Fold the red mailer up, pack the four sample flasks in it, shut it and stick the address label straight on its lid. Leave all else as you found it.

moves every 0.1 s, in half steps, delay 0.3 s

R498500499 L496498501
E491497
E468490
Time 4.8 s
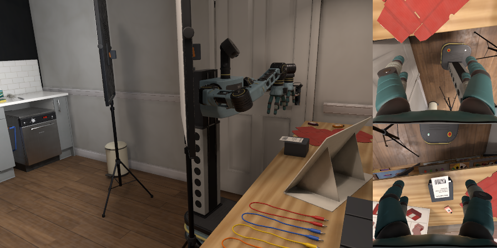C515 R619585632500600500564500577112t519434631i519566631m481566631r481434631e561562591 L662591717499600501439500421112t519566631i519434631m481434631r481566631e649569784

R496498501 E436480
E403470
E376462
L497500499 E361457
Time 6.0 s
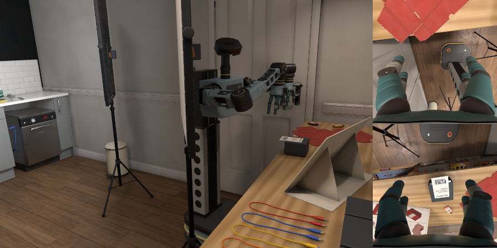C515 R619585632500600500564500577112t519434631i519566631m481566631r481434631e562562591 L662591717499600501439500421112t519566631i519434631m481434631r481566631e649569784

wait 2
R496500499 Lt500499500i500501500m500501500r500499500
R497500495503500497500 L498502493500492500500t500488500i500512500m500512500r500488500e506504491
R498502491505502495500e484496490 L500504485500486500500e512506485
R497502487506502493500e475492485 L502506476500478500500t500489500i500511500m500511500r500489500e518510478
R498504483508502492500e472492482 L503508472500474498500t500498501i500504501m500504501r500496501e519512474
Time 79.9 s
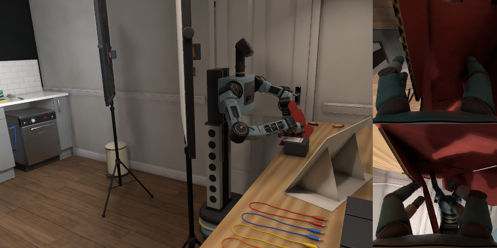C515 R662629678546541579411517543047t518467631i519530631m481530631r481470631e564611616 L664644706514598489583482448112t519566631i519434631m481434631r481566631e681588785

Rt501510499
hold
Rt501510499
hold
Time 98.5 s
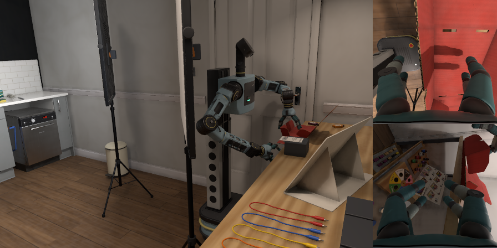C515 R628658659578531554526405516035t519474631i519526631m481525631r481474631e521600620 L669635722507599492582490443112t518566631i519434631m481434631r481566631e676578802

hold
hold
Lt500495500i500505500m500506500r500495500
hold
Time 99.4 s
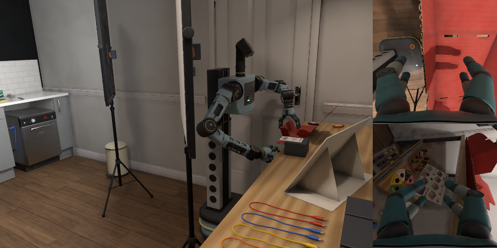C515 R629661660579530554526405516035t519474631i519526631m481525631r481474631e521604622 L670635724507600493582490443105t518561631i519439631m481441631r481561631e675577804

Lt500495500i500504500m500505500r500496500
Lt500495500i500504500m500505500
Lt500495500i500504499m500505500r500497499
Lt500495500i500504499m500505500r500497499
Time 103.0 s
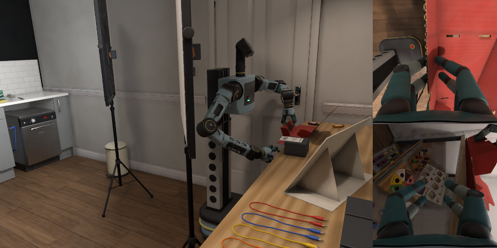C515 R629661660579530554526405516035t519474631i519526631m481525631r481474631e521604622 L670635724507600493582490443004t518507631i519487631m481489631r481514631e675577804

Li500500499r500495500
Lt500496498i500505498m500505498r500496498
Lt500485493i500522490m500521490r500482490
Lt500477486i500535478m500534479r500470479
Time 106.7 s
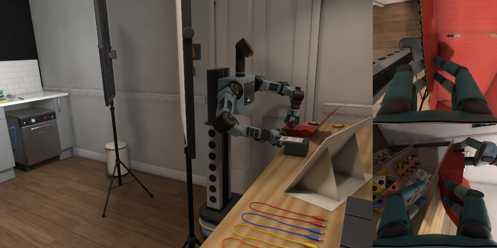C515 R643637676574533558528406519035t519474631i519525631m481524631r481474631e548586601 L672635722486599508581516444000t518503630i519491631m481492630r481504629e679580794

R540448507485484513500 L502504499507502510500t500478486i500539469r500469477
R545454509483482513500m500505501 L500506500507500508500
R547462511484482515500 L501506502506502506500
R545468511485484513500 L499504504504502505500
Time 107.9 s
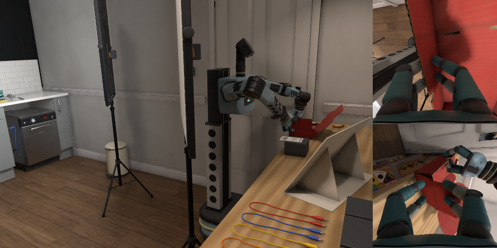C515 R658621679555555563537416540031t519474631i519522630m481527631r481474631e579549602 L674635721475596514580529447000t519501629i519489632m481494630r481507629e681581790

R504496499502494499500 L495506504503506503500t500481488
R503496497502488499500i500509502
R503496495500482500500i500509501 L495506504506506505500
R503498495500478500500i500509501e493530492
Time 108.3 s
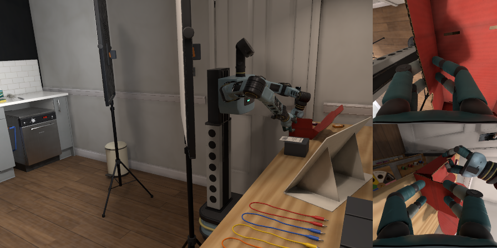C515 R658620679554554564537416540033t519474631i519523631m481526631r481474631e579549602 L674635721475596514580529447000t519501629i519489632m481494630r481507629e681581790

R503498497500476500500e495540491 Li500542466r500466478
R505500496500476500500 L494504502503506503500
R505498496500478500500 L494504502504506505500
R508498498496484501500i500504500
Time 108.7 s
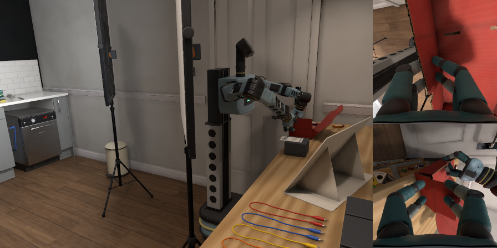C515 R658620679547555569532416544036t519474631i519527631m481526631r481474631e578551601 L674635721474595515579530447000t519501629i519489632m481494630r481507629e681581789

R512496498491494505500i500502500e517498507
R519494500487504506500i500501500e525480513 L496504501505504503500t499481489i500542465
R525492501486510509500i500499500e528470517 L496504501506506505500
R527492500487510506500i500498500
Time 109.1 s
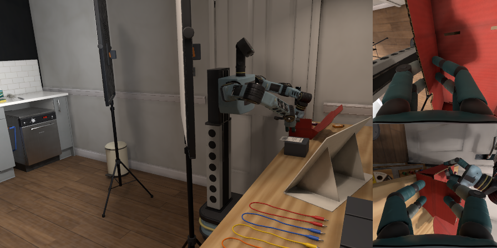C515 R658620678538557573528418549040t519474631i519530632m481526631r481474631e579556601 L674635721472595516578532447000t519501629i519489632m481494630r481507629e681581789

R521494500491508505500i500497500
R515496500i500497500
Ri500496500 Lt500483489i500544463m500532473
hold
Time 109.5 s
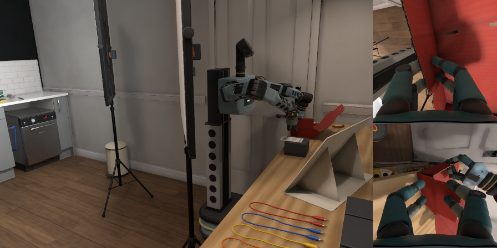C515 R661620678538563567533423554039t519474631i519529631m481526631r481474631e583551603 L674635721471594517579533448000t519500629i519488632m481495629r481509629e681582788

Ri500496500
Ri500495499
R501500502500500500500
R493502504500496500500i500495499 Lt499484490
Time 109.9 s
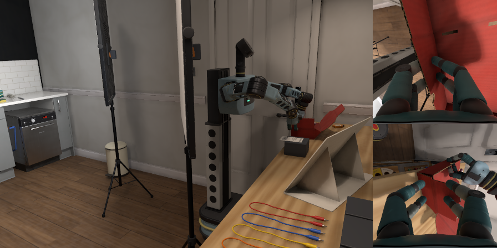C515 R662619678538564567534423555037t519474631i519528632m481526631r481474631e583550603 L674635721471594516579533448000t519500629i519488632m481495629r481509629e681582788

R480502510500490500500e491520492
R469500514500484500500i500497500e486528488
R461498516500480500500e483534486
R459498515500480500500e484532490
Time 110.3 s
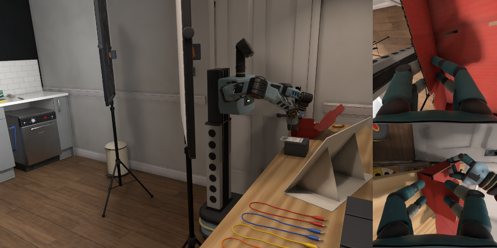C515 R661619678537564567533423555034t519474631i519525631m481526631r481474631e583550603 L674635721471594517579534448000t519501629i519488632m481495629r481508629e681582788

R460500514500480500500i500501500e484524490
R464500513500482500500i500502500 Li500543462m500534472r500468478
R472500511500486500500
Ri500502500
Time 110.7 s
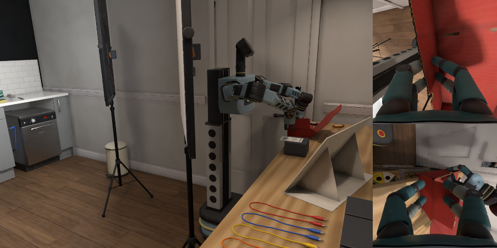C515 R655619680530564571527423558032t519474631i519523631m481525631r481474631e580555601 L674636722471594518577535447000t518501629i519489632m481494630r481506629e681582788

hold
hold
Rm500502500
hold
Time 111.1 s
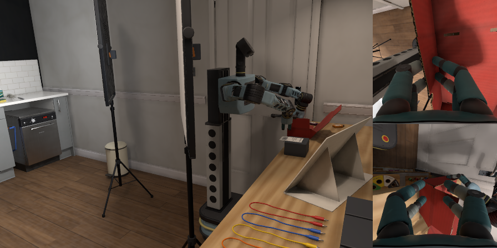C515 R651619682525564573523423560034t519474631i519525631m481525631r481474631e578557600 L674635722471594518577535446000t518502629i519489631m481494630r481506629e681582787

R500498500m500502501
R510498493500494500500
R523500485498490501500m500502501
R536500481498488501500
R544500478496492501500 Lt500483491i500543461r501468479
R548498479496500501500
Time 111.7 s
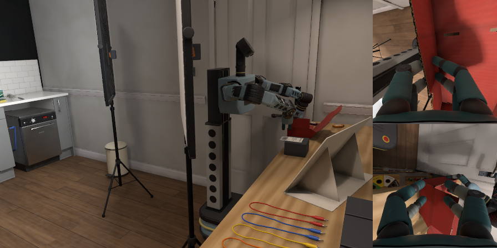C515 R651619681523564573522423561035t519474631i519526631m481525631r481474631e578557600 L674635722471594518577535446000t518502629i519489631m481494630r481506629e681582787

R547498482494510502500e527490513
R544498487494516502500e525484513
R538498488494516500500e520482511
R525498494m500501500
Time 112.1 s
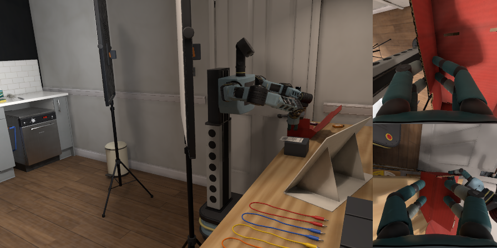C515 R659619678520566573520425563035t519474631i519526631m481526631r481474631e583559602 L674635722471594519577535446000t519502630i519489631m481494630r481506629e681582787

R511498496
R504500499500502500500
R500500500
Li500543460
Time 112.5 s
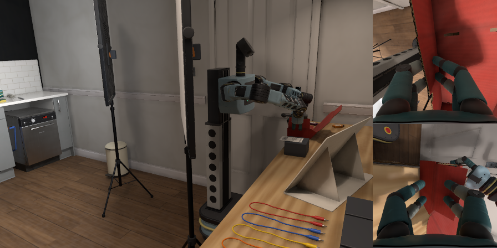C515 R665619676525568569525427563035t519474631i519526631m481526631r481474631e586557603 L674635722471594518577535446000t519502630i519489631m481494630r481507629e681582787

hold
R502498508496502501500m500501500
R505496517492506502500
R510496526487510504500
R512496532485512507500
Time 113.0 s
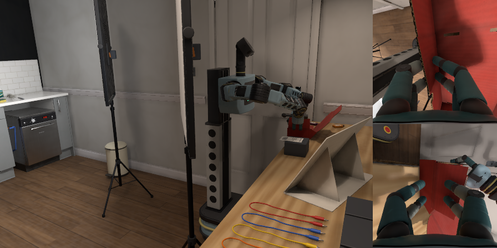C515 R665619676525568569526427563035t519474631i519526631m481526631r481474631e587557604 L674635722471594518577535446000t519502630i519489631m481494630r481507629e681581787

R513498536481512508500
R515500535480512508500
R514502533476510510500e550434560 Lt499484491i501543459r501468480
R515506529472508513500m500505501e552438568
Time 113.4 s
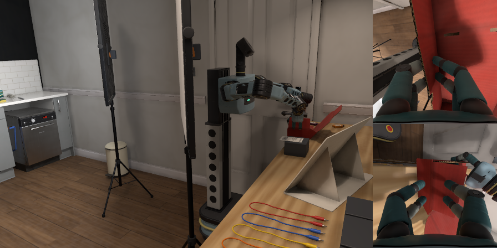C515 R667619679527573563531432566035t519474631i519526631m481524631r481474631e590552606 L674635722471594519577535446000t519502630i519489631m481494630r481507629e681581787

R513510523472506513500e549446571
R510512518472504513500m500506501
R506516513472502513500m500506501
R504520511475502514500
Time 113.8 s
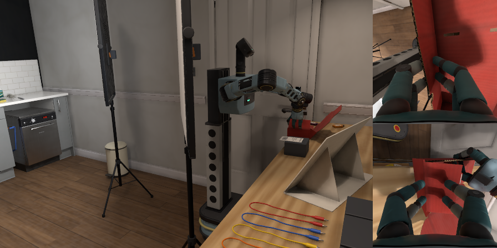C515 R670620684525583550539444573035t519474631i519526631m481523630r481474631e598542615 L674635722471594518577535446000t519502630i519490631m481494630r481507629e681582787

R502524508476500511500m500505501
R502524506478500511500
R501524504484498509500
Ri500498501m500503502
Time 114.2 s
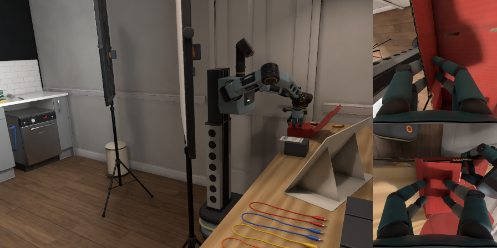C515 R671623686519591536545459580035t519474631i519526631m481526631r481475631e606535627 L674635722471594518577535446000t519502630i519490631m481494630r481507629e682582787

R501518504495500504500t500503500i500496500m500497500r500505499
Rt500506499i500491499m500491499r500510498
L498504501501502502500
Rr500509498
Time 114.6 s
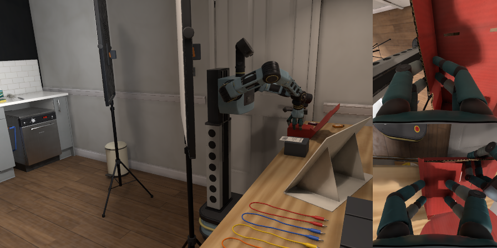C515 R671624686516594530545465582037t519474631i519527631m481527631r481474631e608534630 L674635722471594518577534446000t519502630i519490631m481494630r481507630e682582787

hold
R501516504 L498496499t500490495i500531479m501523485r501480489
R501514504 L501480498t500498499i500506497m500504498r500496498
R501512502 L505462494t500502500i500498500m500498500r500502500
R499510502t500504499i500492499m500492499 L510442491t500503500i500496500m500496500r500503500
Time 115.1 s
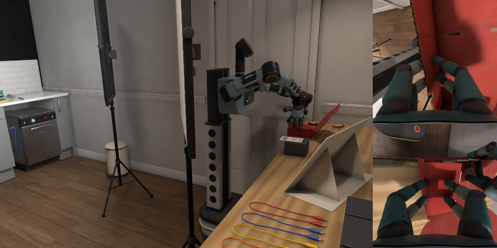C515 R671624686516594530546466582035t519476631i519527631m481527631r481475631e608534631 L674635722471594518577535447000t519502630i519490631m481494630r481507630e681582787

R498508501r500508499 L515432489498498501500t500510500i500493500m500492500r500507500
R496504501i500495500m500495500r500504500 L522434489493492504500t500524500i500480499m500478500r500521501
Rt500501500i500497500m500496500r500503500 L534434494488484510500t500530501i500466497m500463498r500531501
Rt500499501i500498500m500498500r500501500 L548434500483478513500t500528500i500472498m500470499r500527500
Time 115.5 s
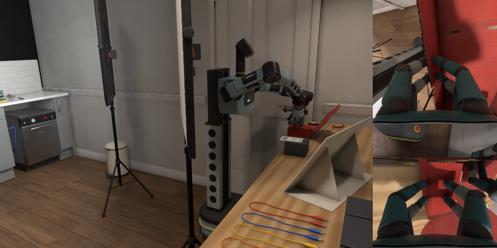C515 R671624686516594530546466582031t519478630i519525630m481525630r481478630e608534631 L675631721470594518577535446002t519505630i519487632m481491631r481510630e682581787

R496504501i500499500 L562432506481476514500i500486499m500484500r500517500
Ri500500501m500499500r500501500 L575432513479474513500i500498501
Rt500499500i500501500 L585432518479474513500t500503500i500502501
Rm500500501r500501500 L594434521477472513500
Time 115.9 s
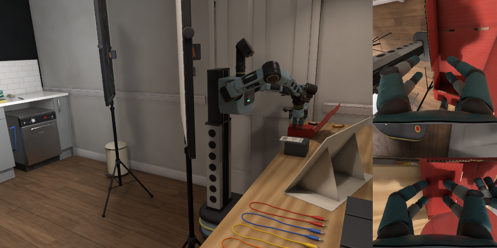C515 R671624686516594529546467582030t519478630i519524631m481525631r481478631e608533631 L680620720465593511579535450059t519534631i519459631m481461631r481535631e683577788

Rr500501500 L599440524477472515500
Rr500499500 L602450525477470515500
Rt500498500m500501500r500497500 L599462524477470513500
L592476522476470510500
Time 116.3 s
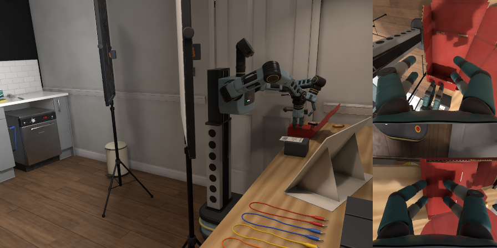C515 R671624686516594529546467582031t519477631i519525631m481525631r481477631e608533631 L694608721457590493583536458069t519543631i519457631m481457631r481542631e682574791

R498500499500500500500r500497500 L484504496503504497500
hold
R498498499i500501501
Rm500501501r500501500
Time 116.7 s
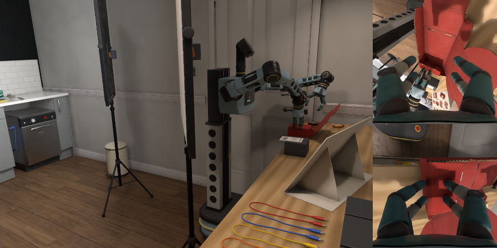C515 R671624686516594529546467582034t519475631i519525631m481525631r481475631e608533631 L712600725452583472586539468069t519543631i519457631m481457631r481542631e682572790

Rr500501500
L498500501
L511498507496496501500
L531494513492490500500
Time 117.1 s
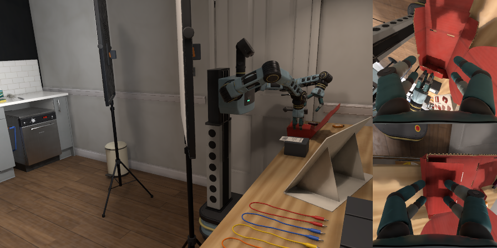C515 R671624686516594529546467582035t519475631i519526631m481526631r481474631e608533631 L705602724453586480585538464069t519543631i519457631m481457631r481542631e682572791

L550494520485482498500
L564492524480478498500
L570494523476472497500
L572496516474470497500
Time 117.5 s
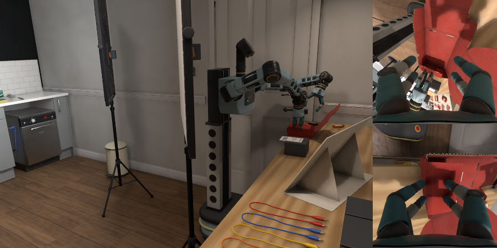C515 R671624686516594529546467582034t519475631i519526631m481526631r481475631e608533631 L707602725453586478586538465069t519543631i519457631m481457631r481543631e682572791

L569498506474468497500
L563500495472466496500
L555514481477474501500
L547534469485486505500
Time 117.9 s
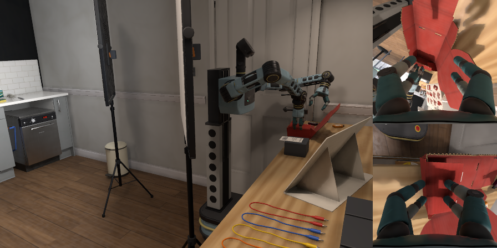C515 R671624686516594529546467582034t519475631i519526631m481526631r481475631e608533631 L719601728458582461590534473069t519543631i519457631m481457631r481543631e681572793

L536548460490496509500
Rm500500499 L523556459495500510500
L507554460495502510500
L491546463497504509500
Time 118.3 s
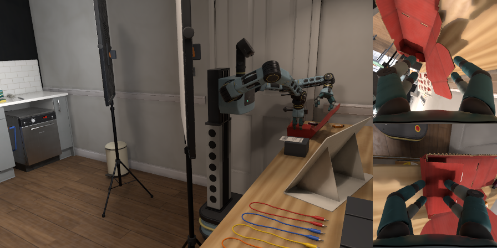C515 R671624686516594529546467582034t519475631i519526631m481526631r481475631e608533631 L730603726464575445593532483069t519543631i519457631m481457631r481543631e682574791

L485532471499504509500
L488516483499502504500
Rm500500501 L493504492
Ri500499499
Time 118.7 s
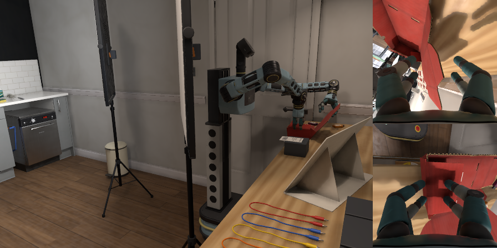C515 R671624686516594529546467582035t519475631i519526631m481525631r481475631e608533631 L732612719459570442591537481069t519543631i519457631m481457631r481543631e685577781

hold
Ri500499500
hold
hold
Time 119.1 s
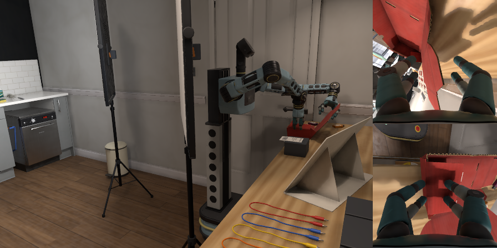C515 R671624686516594529546467582034t519475631i519525631m481526631r481475631e608533631 L731614717457569443590539480069t519543631i519457631m481457631r481543631e685578779

L495498497
Ri500501500
hold
L496498499
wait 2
Lt500495500i500504500m500505500r500495500
hold
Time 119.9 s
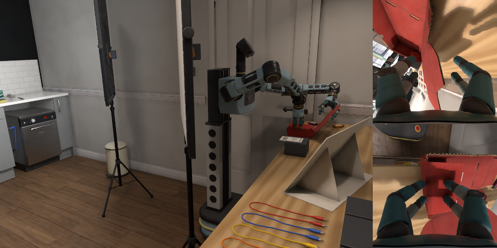C515 R671624686516594529546467582035t519475631i519526631m481526631r481475631e608533631 L731614717457569443590539480069t519543631i519457631m481457631r481543631e685578780

Lt500495500i500504500m500505500
Lt500495500i500505500m500505500r500495500
Lt500495500i500505500m500505500r500495500
Lt500495500i500505500m500505500r500495500
Lt500495500i500505500m500505500r500495500
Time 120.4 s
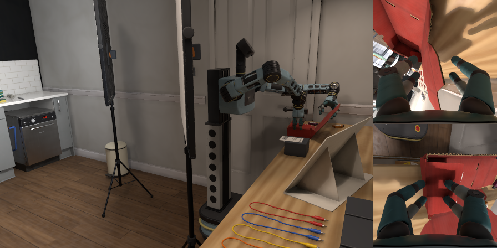C515 R671624686516594529546467582035t519475631i519526631m481526631r481475631e608533631 L731614717457569443590539480061t519538631i519461631m481461631r481538631e685578780

Lt500495500i500505500m500505500r500495500
Lt500495500i500505500m500505500r500495500
Lt500495500i500505500m500505500r500495500
Lt500495500i500505500m500505500r500495500
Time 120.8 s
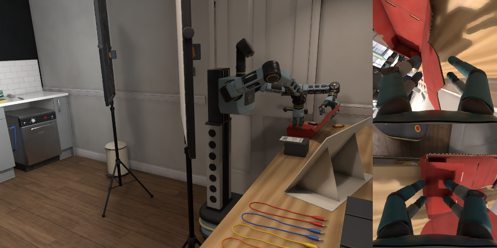C515 R671624686516594529546467582035t519475631i519526631m481526631r481475631e608533631 L731614717457569443590539480048t519531631i519467631m481467631r481532631e685578780

Lt500495500i500506500m500505500r500494500
Rm500499499 Lt500495500i500506500m500505500r500494500
Lt500495500i500506500m500505500r500494500
Lt500495500i500506500m500505500r500494500
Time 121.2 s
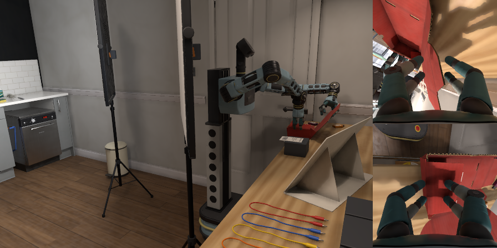C515 R671624686516594529546467582035t519475631i519526631m481526631r481475631e608533631 L731614717457569443590539480036t519525631i519473631m481473631r481526631e685578780

Lt500495500i500506500m500505500r500494500
Ri500499500m500501500 Lt500495500i500506500m500505500r500494500
Lt500495500i500506500m500505500r500494500
Lt500495500i500506500m500505500r500494500
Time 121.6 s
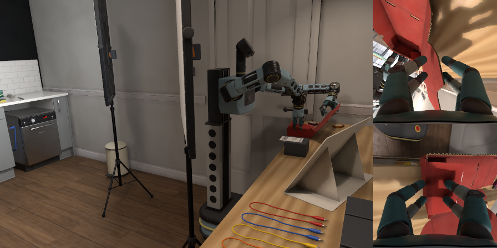C515 R671624686516594529546467582035t519475631i519526631m481525630r481475631e608533631 L731614717457569443590539480025t519519631i519479631m481478631r481520631e685578780

Lt500495500i500506500m500505500r500494500
Lt500495500i500506500m500505500r500494500
Ri500499501m500500501 Lt500495500i500506500m500505500r500494500
Lt500495500i500506500m500505500r500494500
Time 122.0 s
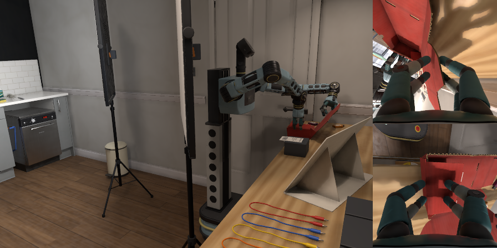C515 R671624686516594529546467582035t519475631i519526631m481525630r481475631e608533631 L731614717457569443590539480012t519513631i519485631m481483631r481514631e685578780

Lt500495500i500506500m500505500r500494500
Lt500501500i500501500m500505500r500499500
Lt500501500i500501499m500506500
Lt500494497i500510496m500507497r500491496
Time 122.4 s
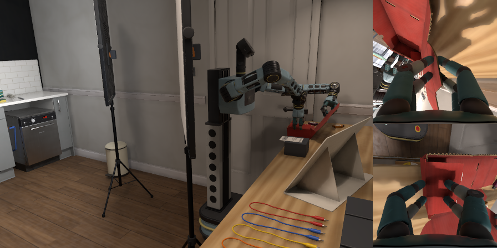C515 R671624686516594529546467582034t519475631i519526632m481526631r481475631e608533631 L731614717457569442590539480001t519508632i519491632m481490631r481507632e685578780

Ri500499500 Lt500487495i500518492m500513493r500482491
Lt500482491i500524487m500520488r500474485
Lt500484492
hold
Ri500499499 L494496502497500497500
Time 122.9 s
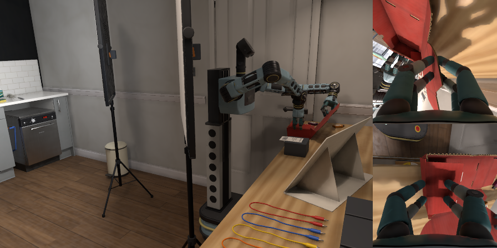C515 R671624686516594529546467582034t519475631i519526632m481525631r481475631e608533631 L731614717457569443590539480000t519508631i519492632m481492631r481507632e685578780

L490492503496500493500
L485490507492500488500
L482486510491500484500
Ri500501500 L476486511490500480500
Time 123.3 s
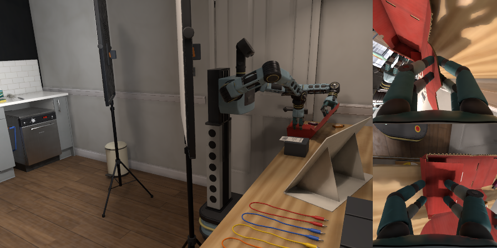C515 R671624686516594529546467582034t519475631i519526631m481525631r481475631e608533631 L731614717457569442590539479000t519507631i519493631m481492631r481506631e685578780

L473484515487500477500
L471484515486500475500
L470484518485500473500
L467486516484500474500
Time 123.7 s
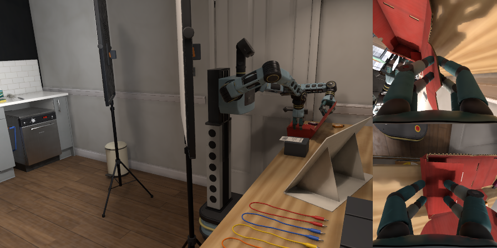C515 R671624686516594529546467582033t519475631i519525631m481526631r481475631e608533631 L729612718462570439593530478000t519507631i519493631m481492631r481506631e682579788

L467488516483500472500
L465488517483500472500
L466488519483500472500
L465490517485502473500
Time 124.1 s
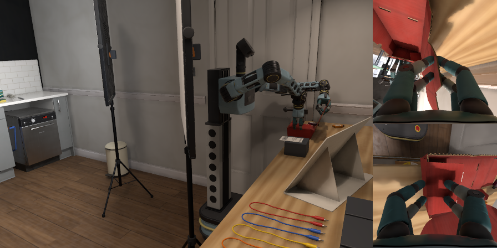C515 R671624686516594529546467582034t519475631i519525631m481526631r481475631e608533631 L724610721474569433596512476000t519507631i519493631m481493631r481506632e674577804

Rm500498499 L467494516486502475500
L469496514487500477500
L473498515487500479500
L475498514488500481500
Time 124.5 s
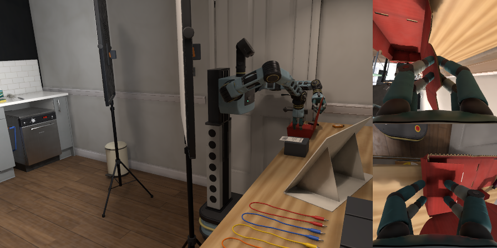C515 R671624686516594529546467582034t519475631i519525631m481526631r481475631e608533631 L719608723484567427597497476000t519507631i519493631m481493630r481506632e669573812

Rm500499500 L478498511491500484500
L483498507495500489500
hold
L496498501
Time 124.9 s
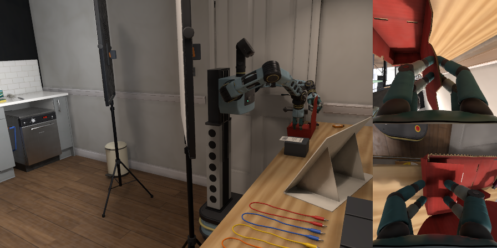C515 R671624686516594529546467582034t519475631i519525631m481526630r481475631e608533631 L714608726493562422595481476000t519507631i519493631m481493630r481506632e661564820

Rm500499501
hold
Rm500498501 L498498501498500499500
hold
